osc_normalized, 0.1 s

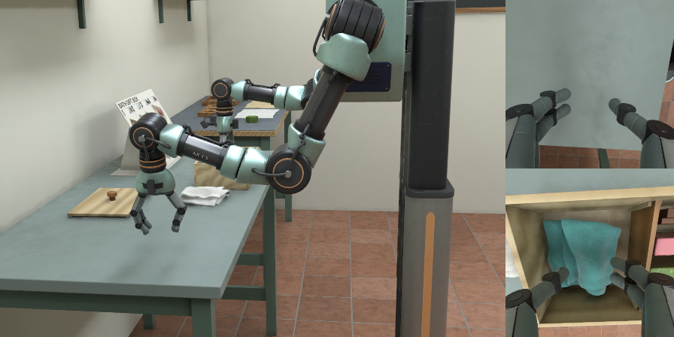R 476 -494 87, 0 0 -100, -1 -100 0, 54, tips 0 -36 145, 12 35 147, -12 35 146. L 512 197 85, -1 -17 -98, -100 -1 1, 50, tips 0 34 146, 12 -33 147, -12 -33 147. Base. Camera 110 1551 563, 13 -96 -24, -99 -13 -2

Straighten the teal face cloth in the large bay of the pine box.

[0.001, 0.017, -0.007, -0.002, -0.005, 0.000, 0.28, 0.000, 0.006, 0.000, 0.000, -0.009, 0.000, 0.000, -0.010, 0.000, 0.000, 0.000, 0.000, 0.000, 0.000, 0.000, 0.21, 0.000, 0.000, 0.000, 0.000, 0.000, 0.000, 0.000, 0.000, 0.000, 0.000, 0.000, 0.000]
